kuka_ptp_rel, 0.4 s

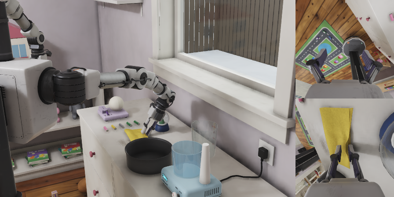R joints 87 12 33 22 -78 -60, 649 -301 886, -28 43 -86, 54 -66 -52, 20. L joints 144 1 102 0 -41 0, 563 244 1145, 0 0 -100, 0 -100 0, 96. Torso joints 781. Camera -882 -925 1640, 88 35 -33, 36 -93 -3

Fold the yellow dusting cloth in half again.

R: PTP_REL {A1 2.38, A2 0.85, A3 2.85, A4 -0.75, A5 2.83, A6 -0.42}
R: GRIP(22.6)
L: PTP_REL {A1 0.08, A2 -0.06, A3 0.11, A4 0.05, A5 0.05, A6 0.00}
